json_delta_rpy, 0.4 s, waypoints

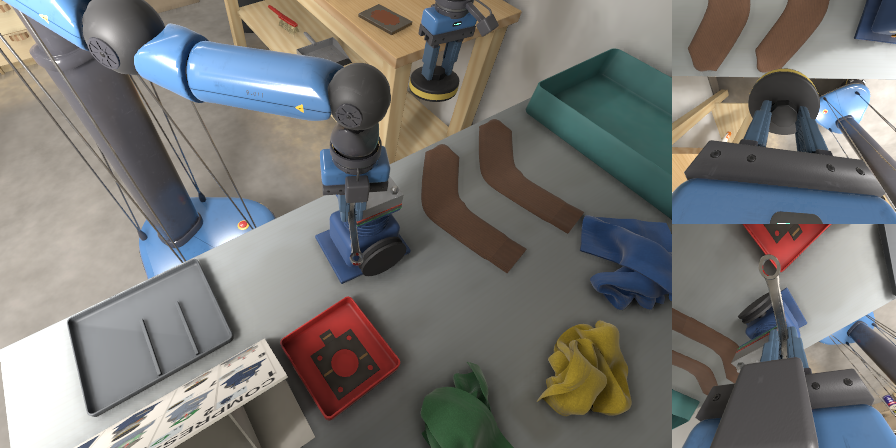R 704 -95 1076, 0 -1 -100, -81 -59 1, 13. L 688 298 1108, 0 0 -100, -60 -80 0, 36. Base. Camera 878 -437 1589, -29 49 -82, 86 51 0

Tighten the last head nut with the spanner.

{"right": {"position": {"x": -0.2, "y": 5.6, "z": -0.1}, "rotation": {"roll": 0.3, "pitch": -0.1, "yaw": 3.0}, "grip": 0.00}, "left": {"position": {"x": 0.4, "y": -0.4, "z": 0.3}, "rotation": {"roll": 0.1, "pitch": 0.3, "yaw": 0.0}, "grip": 0.00}, "base": {"forward": -0.5, "left": -0.3, "turn_left": 0.0}}
